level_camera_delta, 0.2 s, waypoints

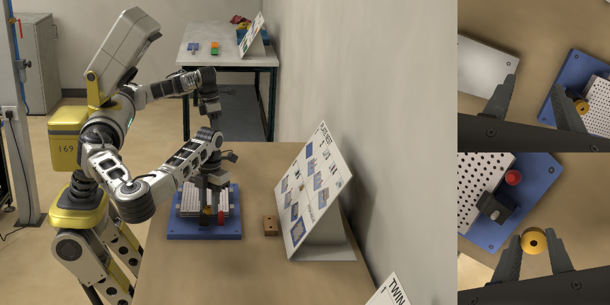R -46 753 1333, 0 100 -1, 80 0 -60, 31. L -37 700 1770, 16 98 -8, 20 -11 -97, 47. Base. Camera 869, 1 40 92, 100 -1 0

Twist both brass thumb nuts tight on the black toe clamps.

R488492541500483500490 L490512448499470509500 B500500500
